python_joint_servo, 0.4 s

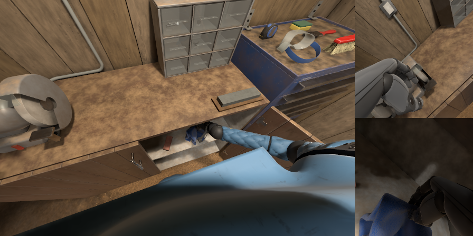R joints 14 43 -50 96 -17 -33 70, 468 -252 590, 23 4 -97, 96 13 23, 6, tips 14 36 123, 24 58 124, 6 60 125, -13 53 121. L joints 119 87 -64 134 103 -97 41, 346 347 1135, -7 1 -100, -99 15 7, 34, tips 16 -22 123, 26 -72 125, 6 -72 124, -15 -73 121. Torso joints 296. Camera 145 -21 1284, 51 -16 -84, -31 -95 0
right.servo_j([0.238, 0.755, -0.868, 1.668, -0.305, -0.584, 1.221])
right.gripper.move(0.006)
right.move_thumb(0.014, 0.036, 0.123)
right.move_index(0.024, 0.058, 0.124)
right.move_middle(0.006, 0.060, 0.125)
right.move_ring(-0.013, 0.053, 0.121)
left.servo_j([2.079, 1.522, -1.111, 2.337, 1.799, -1.701, 0.711])
left.gripper.move(0.034)
left.move_thumb(0.016, -0.022, 0.123)
left.move_index(0.026, -0.072, 0.125)
left.move_middle(0.006, -0.072, 0.124)
left.move_ring(-0.015, -0.073, 0.121)
torso.move(0.296)

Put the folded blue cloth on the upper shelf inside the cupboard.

right.servo_j([0.346, 0.636, -0.897, 1.427, -0.279, -0.486, 1.180])
right.gripper.move(0.000)
right.move_thumb(0.018, 0.046, 0.120)
right.move_index(0.025, 0.052, 0.122)
right.move_middle(0.006, 0.055, 0.123)
left.move_thumb(0.016, -0.021, 0.123)
